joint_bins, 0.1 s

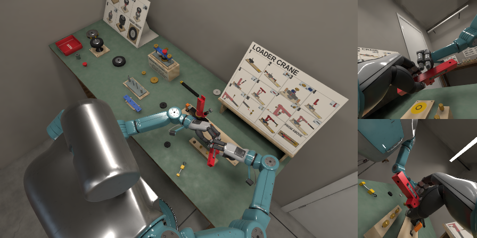R joints 57 32 -55 64 137 -82 -100, 469 -92 137, -12 68 -72, -30 67 68, 60, tips 15 9 124, 24 84 125, 6 84 125. L joints 30 10 -30 81 105 -46 -59, 487 -63 131, 1 -85 -53, -45 47 -76, 15, tips 15 -30 124, 23 -61 125, 6 -61 125. Torso joints 349. Base. Camera 78 -275 1043, 35 39 -85, 74 -68 0

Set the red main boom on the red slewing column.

129 133 131 131 129 127 131 160 128 128 128 128 128 128 128 128 128 128 128 128 128 128 128 128 0 128 128 128 128 128 128 128 128 128 128 128 128 128
